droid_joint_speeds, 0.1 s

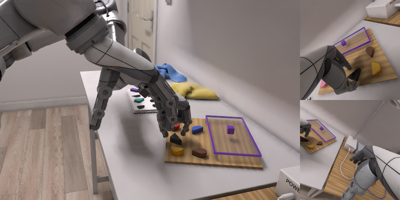R joints 62 92 -23 136 90 -90 63, 504 -329 1022, 0 0 -100, 100 0 0, 104, tips 9 -10 133, 25 112 135, 7 113 135, -11 113 131. L joints 106 35 -99 110 62 -72 110, 653 -41 838, 4 0 -100, -100 -7 -4, 21, tips 14 -25 134, 17 -77 136, 7 -46 80, -11 -43 71. Torso joints 505. Base. Camera 469 -773 1235, 14 92 -37, 99 -14 2

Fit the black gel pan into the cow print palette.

[0.03, -0.01, 0.00, -0.02, 0.02, -0.03, -0.01, 0.00, 0.000, 0.000, 0.000, 0.000, 0.000, 0.000, 0.000, 0.000, 0.000, 0.000, 0.000, 0.000, 0.01, -0.01, -0.05, -0.01, -0.02, 0.04, 0.03, 0.80, 0.000, 0.000, 0.000, 0.000, 0.000, 0.000, 0.000, 0.000, 0.000, 0.000, 0.000, 0.000, -0.011, 0.000, 0.000, 0.00]
